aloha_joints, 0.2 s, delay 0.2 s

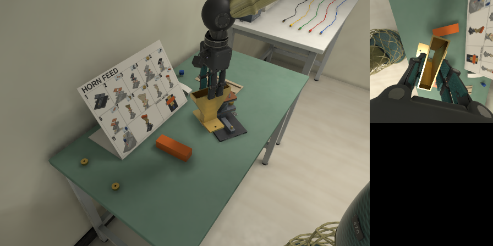R joints 170 21 7 112 -25 -62 -23, 618 -301 291, 0 0 -100, 62 -78 0, 35. Torso joints 458. Base. Camera 597 354 781, 11 -70 -70, -99 -17 1
[2.965, 0.368, 0.117, 1.958, -0.436, -1.084, -0.402, 0.31, 0.458, 0.000, 0.000, 0.000]

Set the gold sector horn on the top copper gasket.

[2.965, 0.665, 0.293, 1.946, -0.721, -1.295, -0.172, 0.21, 0.458, 0.000, 0.000, 0.001]
